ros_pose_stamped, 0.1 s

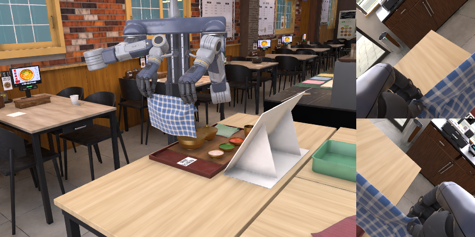R 436 -69 272, 0 0 -100, 89 -45 0, 0, tips 16 43 122, 23 54 125, 4 51 124, -13 47 122, -27 49 109. L 553 103 273, 0 0 -100, -73 68 0, 0, tips 15 -46 122, 22 -56 127, 3 -52 125, -13 -47 122, -28 -49 109. Base. Camera 1720 194 547, -95 -11 -28, -10 99 -4
right_pose: {position: {x: 0.4356, y: -0.0693, z: 0.2719}, orientation: {x: -0.851, y: -0.526, z: 0.002, w: 0.000}}
right_gripper: {position: 0.0000}
right_thumb: {thumb_x: 0.0157, thumb_y: 0.0425, thumb_z: 0.1224}
right_index: {index_x: 0.0227, index_y: 0.0541, index_z: 0.1255}
right_middle: {middle_x: 0.0038, middle_y: 0.0512, middle_z: 0.1239}
right_ring: {ring_x: -0.0125, ring_y: 0.0473, ring_z: 0.1216}
right_little: {little_x: -0.0272, little_y: 0.0493, little_z: 0.1093}
left_pose: {position: {x: 0.5528, y: 0.1026, z: 0.2728}, orientation: {x: 0.400, y: -0.916, z: 0.001, w: 0.002}}
left_gripper: {position: 0.0000}
left_thumb: {thumb_x: 0.0155, thumb_y: -0.0457, thumb_z: 0.1222}
left_index: {index_x: 0.0221, index_y: -0.0559, index_z: 0.1269}
left_middle: {middle_x: 0.0032, middle_y: -0.0517, middle_z: 0.1251}
left_ring: {ring_x: -0.0127, ring_y: -0.0469, ring_z: 0.1217}
left_little: {little_x: -0.0277, little_y: -0.0490, little_z: 0.1092}
base: {forward: 0.0000, left: 0.0000, turn_left: 0.000}

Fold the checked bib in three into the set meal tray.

right_pose: {position: {x: 0.4366, y: -0.0706, z: 0.2714}, orientation: {x: -0.851, y: -0.526, z: 0.002, w: 0.001}}
right_thumb: {thumb_x: 0.0185, thumb_y: 0.0636, thumb_z: 0.1120}
right_index: {index_x: 0.0198, index_y: 0.0385, index_z: 0.1186}
right_middle: {middle_x: 0.0044, middle_y: 0.0466, middle_z: 0.1213}
right_ring: {ring_x: -0.0125, ring_y: 0.0478, ring_z: 0.1216}
right_little: {little_x: -0.0271, little_y: 0.0493, little_z: 0.1093}
left_pose: {position: {x: 0.5539, y: 0.1017, z: 0.2724}, orientation: {x: 0.400, y: -0.917, z: 0.001, w: 0.002}}
left_thumb: {thumb_x: 0.0182, thumb_y: -0.0666, thumb_z: 0.1119}
left_index: {index_x: 0.0193, index_y: -0.0363, index_z: 0.1186}
left_middle: {middle_x: 0.0046, middle_y: -0.0446, middle_z: 0.1214}
left_little: {little_x: -0.0276, little_y: -0.0490, little_z: 0.1092}
